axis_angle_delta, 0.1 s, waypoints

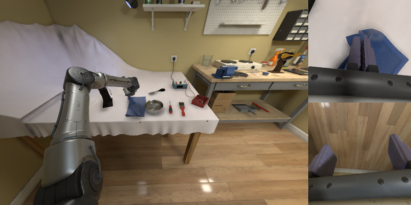R 561 -194 235, 0 0 -100, 0 -100 0, 94. L 247 870 92, -21 65 -73, 95 31 0, 4. Base. Head 70 34. Camera 190 83 510, 28 78 -56, 94 -34 0

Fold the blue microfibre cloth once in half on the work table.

right position: 0.0 0.0 0.0
left position: 3.1 0.6 0.5; rotation: 0.05 -0.02 -1.00 9.5; gripper: 0.5
base: 0.0 0.0 0.0
head: -0.2 0.1
